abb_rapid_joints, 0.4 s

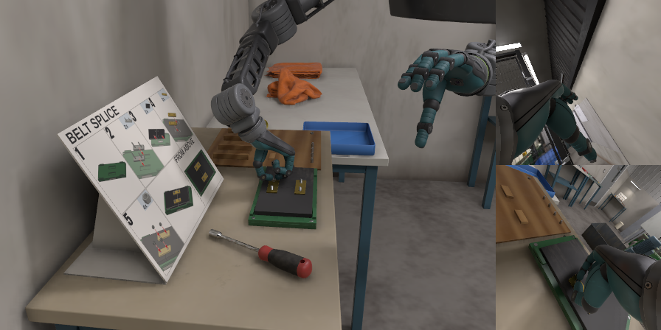R joints 60 16 -88 56 99 -87 -130, 479 -82 22, 6 6 -100, -97 25 -4, 0, tips 18 35 106, 19 56 108, 7 43 69, -10 40 61. L joints -10 45 -14 130 -44 -52 78, 539 325 300, 79 22 -57, -55 -15 -82, 96, tips 15 12 123, 21 -106 124, 4 -106 125, -13 -107 122. Torso joints 551. Base. Camera 1045 698 479, -49 -78 -39, -84 54 -2
T_ROB_R: MoveAbsJ [59.9,16.0,-88.0,56.1,99.4,-86.7,-130.2], vmax, fine, tool0;
T_ROB_R: g_MoveTo 0.0;
T_ROB_R: Set_thumb [17.6,35.3,106.0];
T_ROB_R: Set_index [18.9,55.7,108.2];
T_ROB_R: Set_middle [6.6,43.3,69.3];
T_ROB_R: Set_ring [-9.8,40.3,61.0];
T_ROB_L: MoveAbsJ [-9.5,45.3,-14.3,129.7,-43.8,-52.4,77.8], vmax, fine, tool0;
T_ROB_L: g_MoveTo 96.0;
T_ROB_L: Set_thumb [15.0,12.0,123.1];
T_ROB_L: Set_index [21.1,-105.7,124.2];
T_ROB_L: Set_middle [4.0,-106.2,125.3];
T_ROB_L: Set_ring [-12.5,-106.9,121.6];
Set_torso [550.8];
Set_base [0.0,0.0,0.0];

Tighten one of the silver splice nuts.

T_ROB_R: MoveAbsJ [51.7,31.7,-80.1,73.8,102.9,-59.2,-88.9], vmax, fine, tool0;
T_ROB_R: Set_thumb [18.6,42.8,102.5];
T_ROB_R: Set_index [19.9,48.2,103.7];
T_ROB_R: Set_middle [6.7,43.3,64.9];
T_ROB_R: Set_ring [-9.8,40.3,58.4];
T_ROB_L: Set_thumb [15.0,11.9,123.1];
T_ROB_L: Set_index [21.1,-105.6,124.2];
Set_base [-0.1,-0.1,0.0];
